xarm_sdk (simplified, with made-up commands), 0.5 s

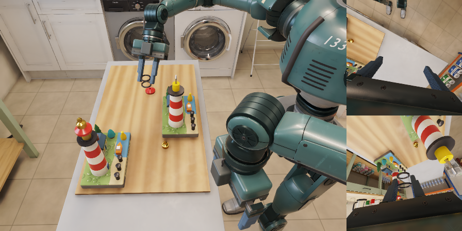R 501 -225 1101, 33 51 -79, -84 54 0, 34. L 420 240 1149, 0 0 -100, 0 100 0, 110. Base. Camera 582 422 1595, -18 -67 -72, -96 27 -1
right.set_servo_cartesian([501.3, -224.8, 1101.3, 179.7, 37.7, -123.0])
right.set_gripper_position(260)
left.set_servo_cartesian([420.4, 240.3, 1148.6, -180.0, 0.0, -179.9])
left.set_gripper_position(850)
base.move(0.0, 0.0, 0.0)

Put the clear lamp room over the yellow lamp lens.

right.set_servo_cartesian([405.6, -202.1, 1147.2, 179.3, 37.8, -110.7])
right.set_gripper_position(3)
left.set_servo_cartesian([420.3, 240.2, 1148.8, -180.0, 0.0, -179.9])
base.move(-0.1, -0.1, 0.0)
